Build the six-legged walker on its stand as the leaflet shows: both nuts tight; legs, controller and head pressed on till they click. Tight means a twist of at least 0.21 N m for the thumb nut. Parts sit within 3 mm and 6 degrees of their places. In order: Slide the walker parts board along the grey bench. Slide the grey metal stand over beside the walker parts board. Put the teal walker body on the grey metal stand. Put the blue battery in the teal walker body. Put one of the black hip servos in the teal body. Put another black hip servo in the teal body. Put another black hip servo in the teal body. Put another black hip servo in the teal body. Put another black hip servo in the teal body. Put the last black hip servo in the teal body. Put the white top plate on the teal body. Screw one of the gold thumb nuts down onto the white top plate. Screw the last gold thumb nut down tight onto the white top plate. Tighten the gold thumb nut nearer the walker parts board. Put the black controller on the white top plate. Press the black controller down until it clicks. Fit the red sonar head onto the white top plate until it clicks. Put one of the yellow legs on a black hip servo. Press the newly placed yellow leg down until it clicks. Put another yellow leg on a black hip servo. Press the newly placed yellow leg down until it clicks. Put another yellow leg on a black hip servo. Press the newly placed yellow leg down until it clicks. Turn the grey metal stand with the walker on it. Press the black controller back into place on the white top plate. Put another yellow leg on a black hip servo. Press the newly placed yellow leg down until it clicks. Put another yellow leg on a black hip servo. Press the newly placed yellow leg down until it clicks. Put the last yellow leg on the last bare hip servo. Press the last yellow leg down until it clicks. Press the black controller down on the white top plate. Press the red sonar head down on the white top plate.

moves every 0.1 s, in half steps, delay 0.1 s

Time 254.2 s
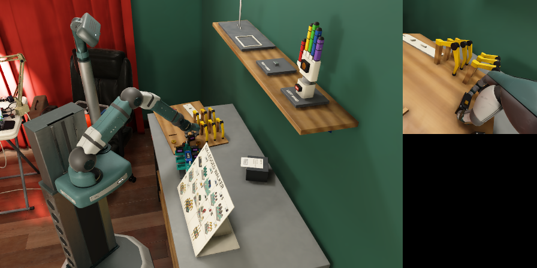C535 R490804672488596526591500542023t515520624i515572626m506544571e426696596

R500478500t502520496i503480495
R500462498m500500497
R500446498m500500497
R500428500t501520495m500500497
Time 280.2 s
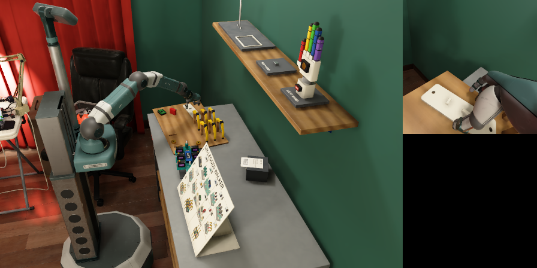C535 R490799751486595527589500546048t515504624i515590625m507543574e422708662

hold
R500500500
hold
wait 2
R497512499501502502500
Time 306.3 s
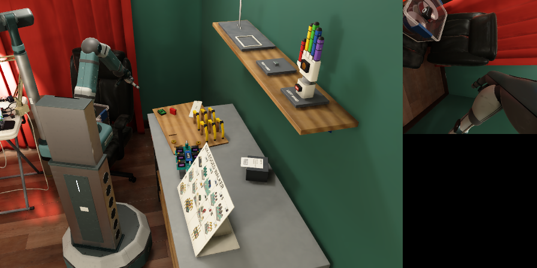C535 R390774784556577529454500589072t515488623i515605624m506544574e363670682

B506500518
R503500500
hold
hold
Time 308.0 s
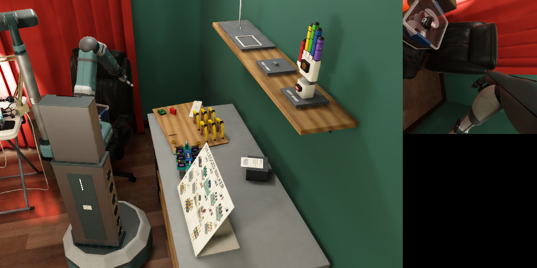C535 R381774788555577533449500586072t515488623i515605624m506544574e360670685

E340497
E330496
E324496
E324496
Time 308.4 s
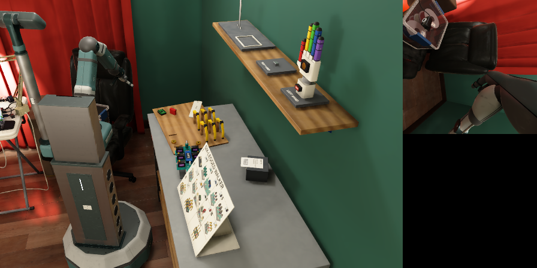C535 R381774788555577533449500586072t515488623i515605624m506544574e360670685

E330497
E341497
E358497
E379497
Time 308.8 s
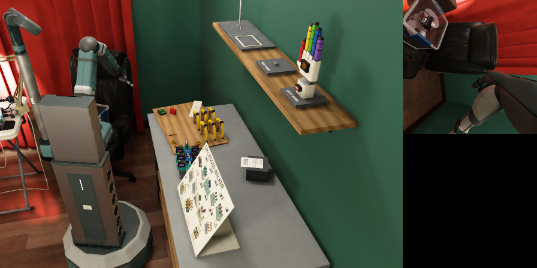C535 R381774788555577533449500586072t515488623i515605624m506544574e360670685

E404498
E431499
E460499
hold
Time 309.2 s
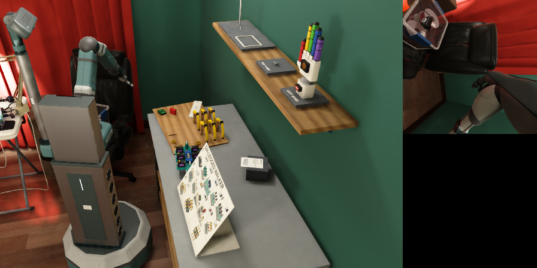C535 R381774788555577533449500586072t515488623i515605624m506544574e360670685

hold
hold
hold
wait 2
R517504497500504500500t500507502i500495502
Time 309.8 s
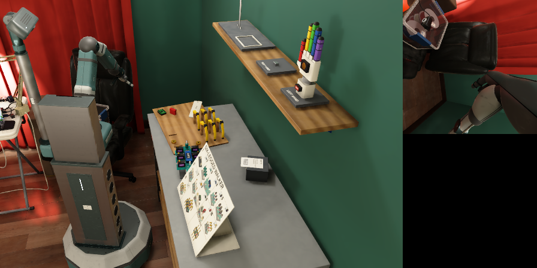C535 R381774788555577533449500586072t515488623i515605624m506544574e360670685

R538508492500508500500t500514502i500489502
R557512489500512500500t500512501i500489501
R571514486500514500500t500510500i500488497
R586516482500516500500i500490492
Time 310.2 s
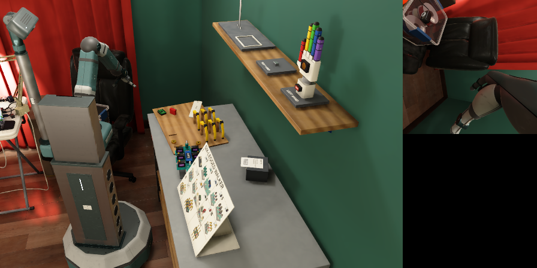C535 R388776787556577530453500588057t515498625i515595626m506544574e362671686

R597518480500518500500i501487482
R603520481500518500500t500500497i501489485
R603520479500518500500t500504493i501490491
R603520479500518500500t501510486i501497498
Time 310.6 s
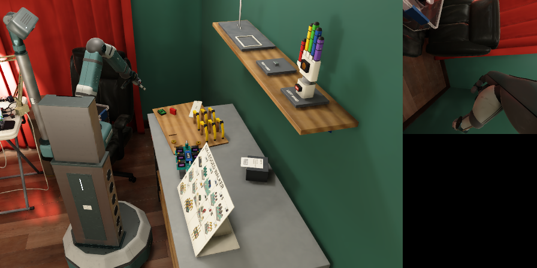C535 R407779783559577522465500594042t515504624i516578610m506544574e369673688

R603518479500518500500t501511484i501496500
R603520479500518498500t500510488
R603520477500518498500t500507496i500499500
R603518479500518500500t499500500i500496499m500500499
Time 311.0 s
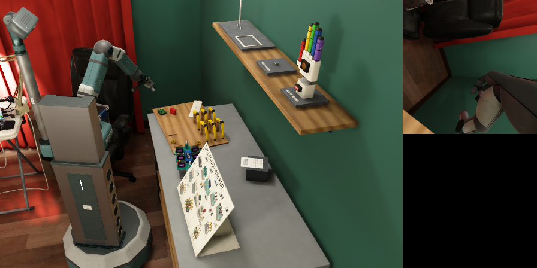C535 R429784779562577514478500598027t516516608i517573608m506544574e377677690

R601518479500518500500t501502499i500499500m500500501
R601520479500516498500t500500498i500499499m500500499
R601520477500516498500t500503498i500498500m500500497
R601520479500516500500t500500499i499500500m500500499
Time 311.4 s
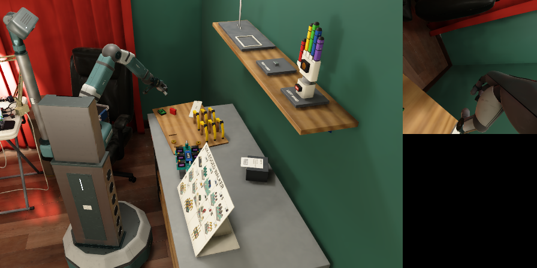C535 R450788774563577506491500600023t516520607i517571607m506544574e387683691

R601520479500516500500t500502500i500498500m500500499
R601520479500514498500i500502500m500500502
R601518479500514498500
R599518478500514500500
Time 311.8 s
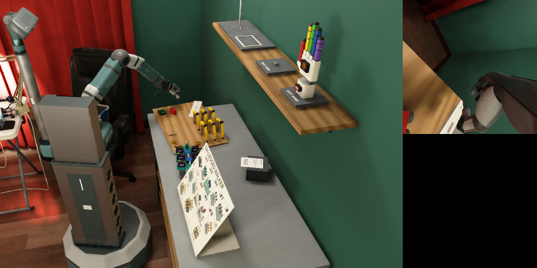C535 R472792770563577498503500600020t516522606i517569607m506544573e397691692

R597518480500514500500
R584518482500510498500
R569518485500508498500
R542522491
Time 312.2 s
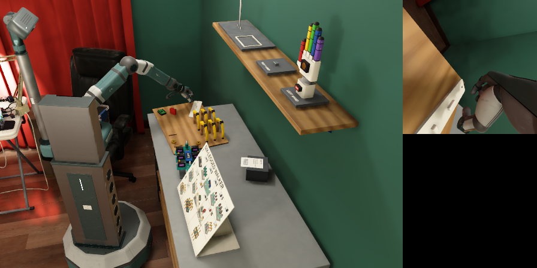C535 R492797765563578492512500599020t516522606i517571607m506544574e407701692

R517526495
R502518498
R500506500
R500502500502500500500
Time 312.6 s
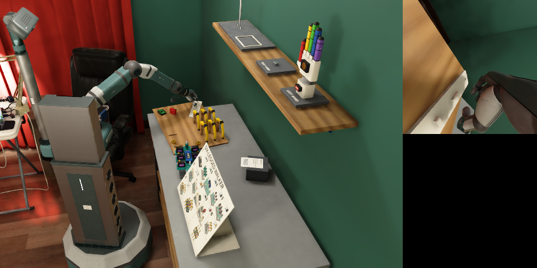C535 R498801764563577490514500599021t516522606i517571607m506544574e410706693

R500500500
R500500500500500500500
hold
hold
R498512500
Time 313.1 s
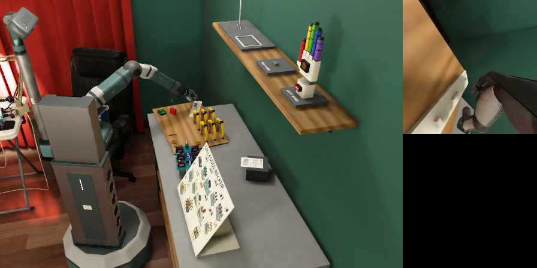C535 R498801764563577491515500599021t516522606i517571607m506544574e410707693

R498526500
R500534502
R500532502
R500530500
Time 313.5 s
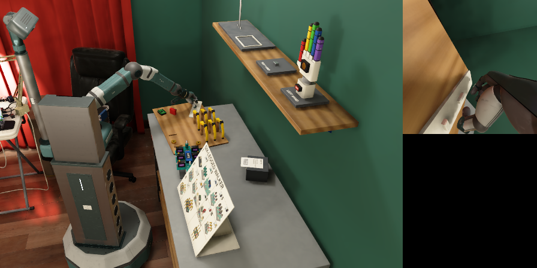C535 R498806764563577491515500599021t516522606i517571607m506544574e411709693

R500524500
R500514500
Rt501500500
Rt502505500i501496501
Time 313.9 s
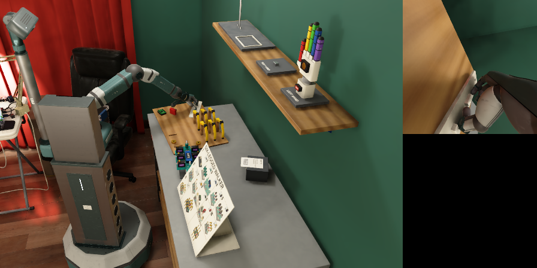C535 R498810764563577491515500599020t516522606i517571607m506544574e412712694

hold
hold
Ri501495500
Rt500497500
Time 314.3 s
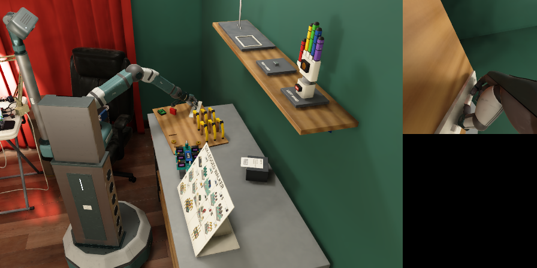C535 R498810764563577491515499599015t517526606i517569607m506544574e412712694

Ri500495500
Ri500496500
Ri500496501
Ri500496501
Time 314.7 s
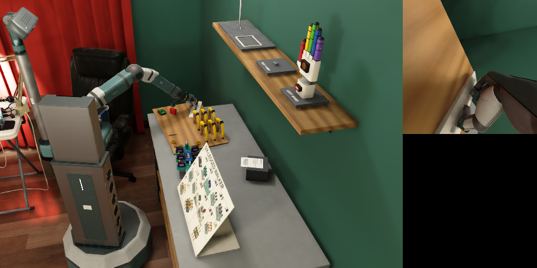C535 R498810764563577491515499599015t516524606i518564607m506544574e412712694

Ri500496501
Ri500496501
Ri500500501
Rt500504499i500498499m500500499
Rt501508498i501495497m500500497
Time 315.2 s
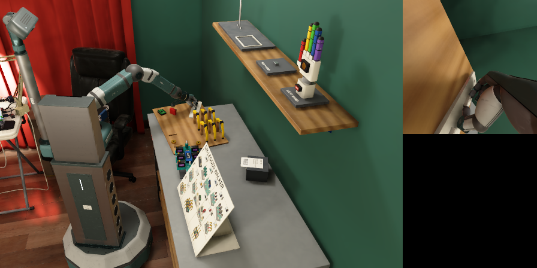C535 R498810764563577491515499599015t517523606i518561607m506544574e412712694

Rt501510497i502492496
Rm500500497
Rt501506497m500500497
Rm500500497
Ri501490496m500500497
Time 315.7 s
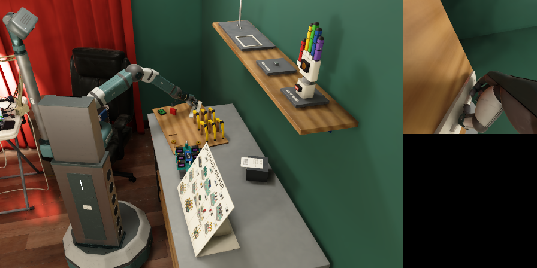C535 R498810764563577491515500599011t517527607i519563608m506544569e412712694

hold
R500502498m500500497
R500492498
R500478498m500500497
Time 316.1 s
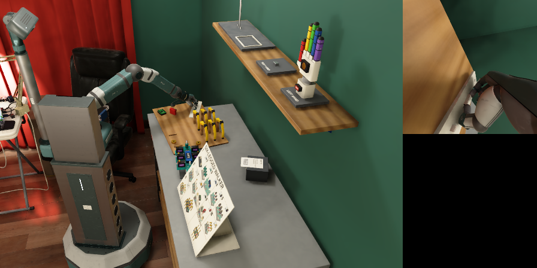C535 R498810764563577491515500599011t517527607i518563608m506544566e412712694

R500460500t500503497i502491495
R500444500t498500498i501493497m500501498
R500434500t498499498i501494497
R500424500t498501498i501494497
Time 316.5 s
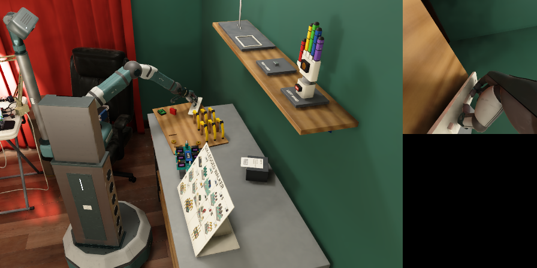C535 R498800764563577491515500599012t518526607i518562608m506544563e410707693

R500424500t499503498i501494497
R502430500t500505498
R502438500t500506497i501493497
R500450498i502491496
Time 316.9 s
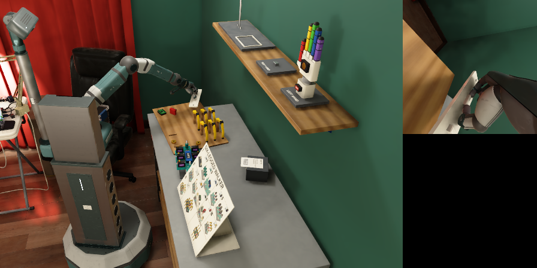C535 R498785764563577491515500599012t517526607i518562608m506545563e407698690

R500464498t499506496
R500482500i502490495
hold
R500500500
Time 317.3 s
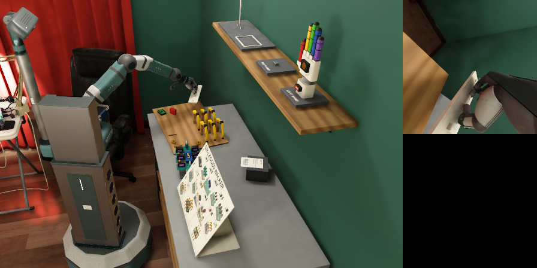C535 R498779764563577491515500599012t518527607i518563608m506545563e405695688

hold
hold
B499500501
B494500503
B487500506
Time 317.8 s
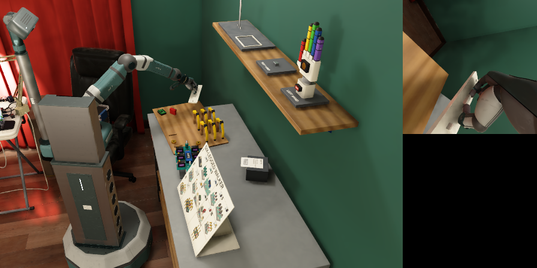C535 R498779764563577491515500599012t518527607i518563608m506545563e405695688

B481500509
B475500512
B468500515
B462500517
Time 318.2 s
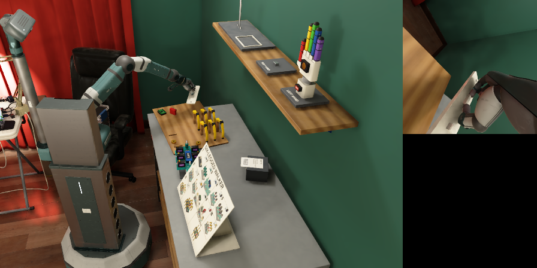C535 R493779761563577493512500599012t518527607i518563608m506545563e403695682

B456499521
B451499524
R498498501 B447499526
B443499528
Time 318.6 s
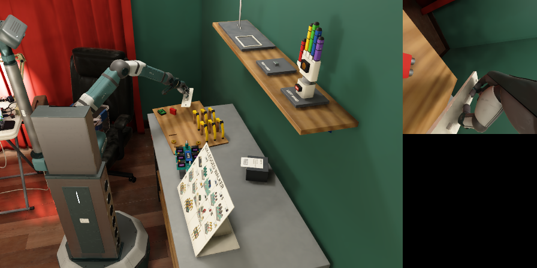C535 R483779751563577497505500600011t518527607i518563608m506545563e398695667

B438498531
B434498532
B431498533
B430498534
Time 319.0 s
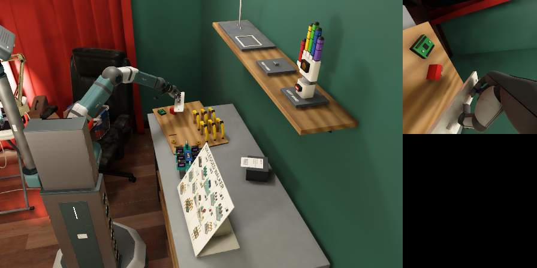C535 R470779736563577502496500600011t518527607i518563608m506545563e393695645

B428498536
B427497537
B426497538
B426497535
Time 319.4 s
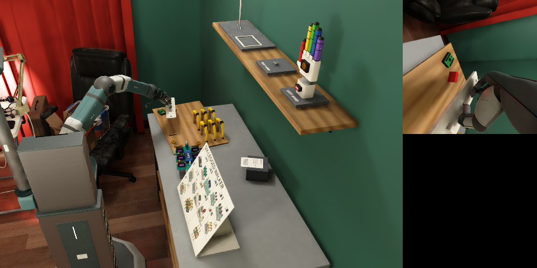C535 R456779718563577509486500599011t518527607i518563608m506545563e390695618

B426498534
B429498534
B431498535
B433498534
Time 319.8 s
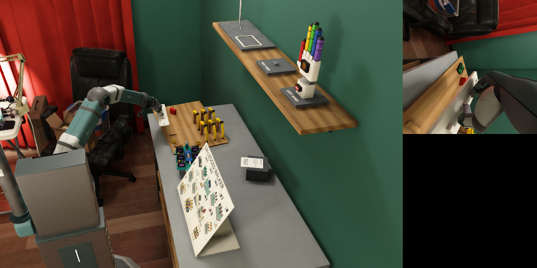C535 R446779697561577516475500597011t518527607i518563608m506545563e389695591

B435498532
B439498530
Rt498505495 B443498528
B448498525
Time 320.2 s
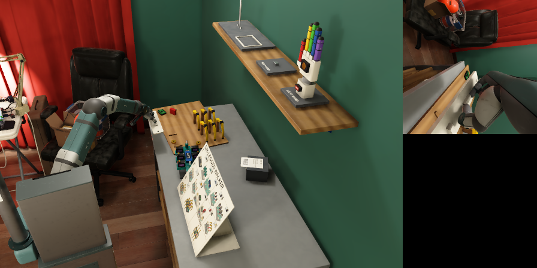C535 R437779678560577522466500594011t518527607i518563608m506545563e391695567

B453499522
B458499519
B464499518
R500500500 B470499515
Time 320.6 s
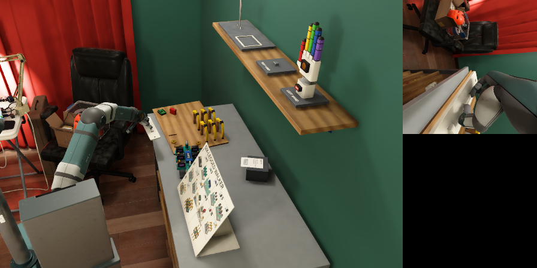C535 R432779663558577526459500591011t517527607i518563608m506545563e395695549

B476499511
B482499507
B489499505
hold
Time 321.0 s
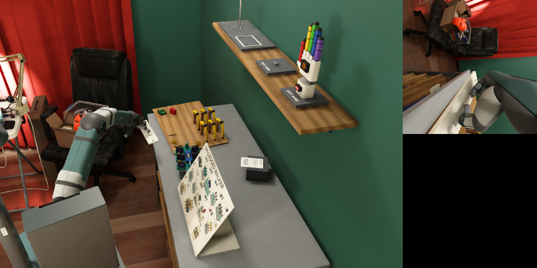C535 R430779655557577528456500590011t517527607i518563608m506545563e397695540

hold
hold
hold
hold
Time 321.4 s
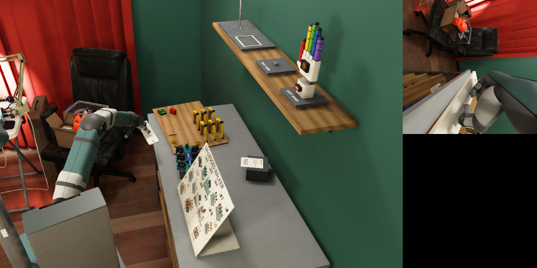C535 R430779654557577528456500590011t517527607i518563608m506545563e397695539

hold
hold
hold
hold
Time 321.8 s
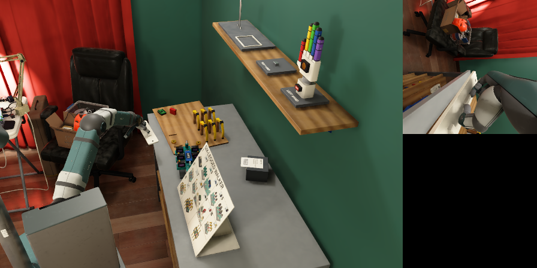C535 R430779654557577528456500590011t517527607i518563608m506545563e397695539

R517500491500502500500 B500500500
R535498481499506499500
R552498470497508500500
R566498461497512500500
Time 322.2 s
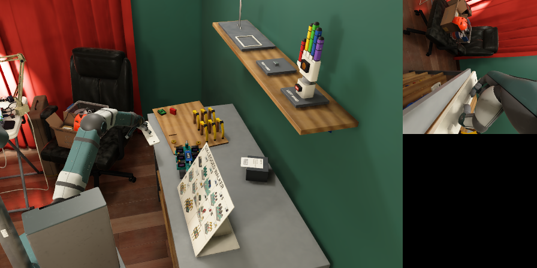C535 R433779653558577527457500590011t517527607i518563608m506545563e398694538

R580498455497514500500
R590498451497514500500
R594498450497516500500
R594498450497516500500
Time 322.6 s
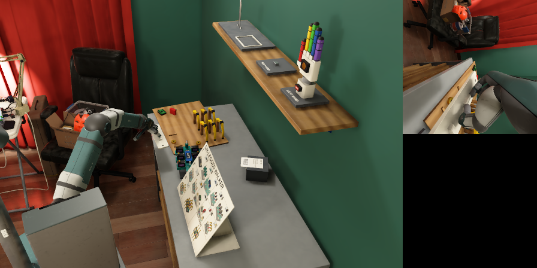C535 R449779643560578520466502594011t517527607i518563608m506545563e404692534

R594500447494516500500
R593498448494516500500
R594498450497516500500
R591498450497516500500
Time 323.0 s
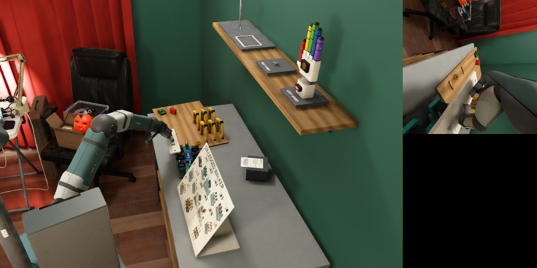C535 R469778632561578511477504597011t517527607i518563608m506545563e411691531

R582500454497514500500
R568502463497510500500
R544514476499506499500
R521522490
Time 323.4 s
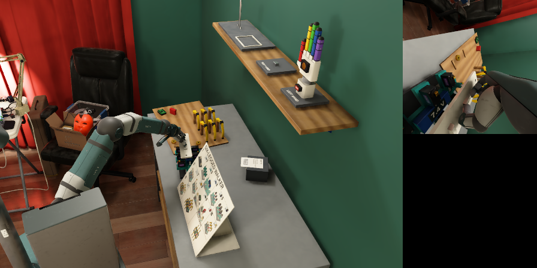C535 R486779623561579504486506599011t517527607i518563608m506545563e418692528

R507518496
hold
hold
R500498500
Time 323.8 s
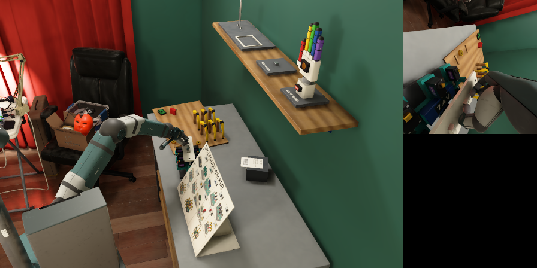C535 R488782621562578503488506599011t517527607i518563608m506545563e419693528

hold
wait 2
R500508500501500499500t498505496i502490496
R501518499501498496500
R501520499
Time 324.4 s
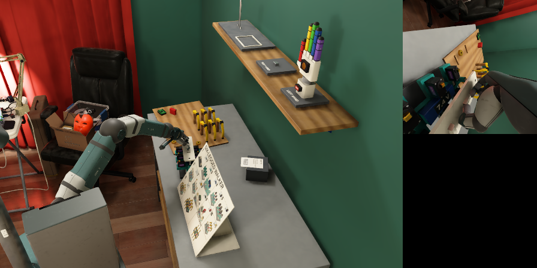C535 R489782621562578503487506599011t517528607i518563608m506545563e419694528

R500516500
R500514500
R500514500
R500514500
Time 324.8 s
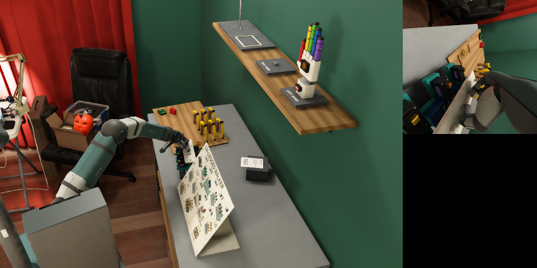C535 R489786621563577504487506599011t516528607i518563609m506545563e420695529

R499514499
R499516499
R499520499
hold
